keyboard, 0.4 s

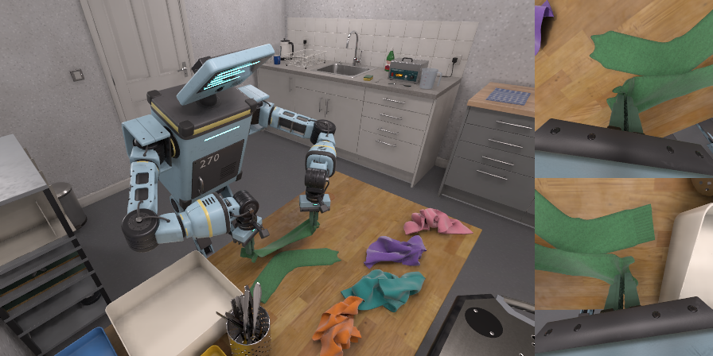R -97 779 737, 0 100 0, -53 0 -85, 5. L 148 778 872, 0 100 0, -100 0 0, 3. Base. Camera 1651, -2 54 84, 100 4 0

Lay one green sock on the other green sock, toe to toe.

R> d16 f19 s26 z2 L> d14 f18 s29 x3
